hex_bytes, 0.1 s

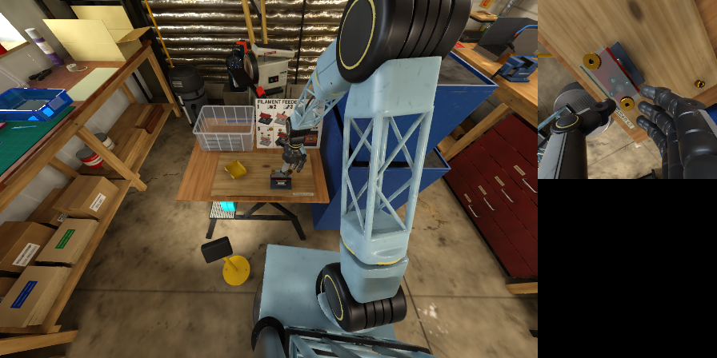R 114 737 574, 0 100 0, 65 0 76, 36, tips 0 -31 176, 30 29 178, 0 28 178, -30 28 178. Camera 871, 0 82 57, 100 0 0

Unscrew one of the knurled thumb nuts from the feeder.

80780280180F807A7FC31800800800800800800800800800800800800
